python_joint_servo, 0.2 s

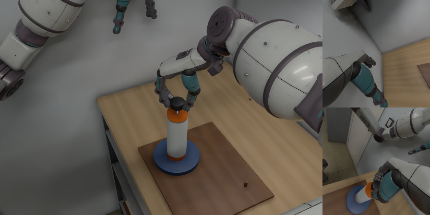R joints 121 29 -95 95 122 -62 -51, 660 75 235, 0 0 -100, -33 95 0, 29, tips 22 31 153, 30 81 154, 5 81 154. L joints 79 42 -17 106 46 -105 24, 762 347 341, 0 0 -100, -100 0 0, 119, tips 21 13 152, 30 -130 154, 6 -130 154. Torso joints 455. Camera 192 -350 767, 52 54 -66, 71 -71 -2
right.servo_j([2.110, 0.509, -1.654, 1.658, 2.132, -1.079, -0.894])
right.gripper.move(0.029)
right.move_thumb(0.022, 0.031, 0.153)
right.move_index(0.030, 0.081, 0.154)
right.move_middle(0.005, 0.081, 0.154)
left.servo_j([1.371, 0.728, -0.301, 1.849, 0.802, -1.839, 0.423])
left.gripper.move(0.119)
left.move_thumb(0.021, 0.013, 0.152)
left.move_index(0.030, -0.130, 0.154)
left.move_middle(0.006, -0.130, 0.154)
torso.move(0.455)

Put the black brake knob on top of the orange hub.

right.servo_j([2.104, 0.509, -1.655, 1.659, 2.126, -1.075, -0.895])
right.gripper.move(0.015)
right.move_thumb(0.024, 0.049, 0.149)
right.move_index(0.029, 0.070, 0.151)
right.move_middle(0.006, 0.076, 0.152)
